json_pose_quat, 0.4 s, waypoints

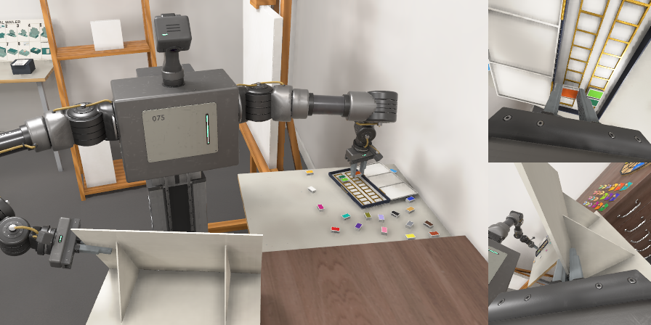R 418 -247 1065, 18 95 -27, 81 -30 -50, 3. L -14 719 842, -13 7 -99, 4 -100 -7, 29. Base. Camera 1306 -180 1798, -82 26 -51, 30 95 0
{"right": {"position": [0.418, -0.247, 1.065], "rotation": [0.497, -0.728, -0.322, -0.346], "gripper": 0.003}, "left": {"position": [-0.014, 0.719, 0.842], "rotation": [0.035, -0.997, -0.024, 0.063], "gripper": 0.029}, "base": [0.000, 0.000, 0.000]}

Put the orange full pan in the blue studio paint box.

{"right": {"position": [0.418, -0.247, 1.066], "rotation": [0.502, -0.723, -0.321, -0.350], "gripper": 0.000}, "left": {"position": [-0.013, 0.718, 0.837], "rotation": [0.039, -0.997, -0.020, 0.061], "gripper": 0.024}}
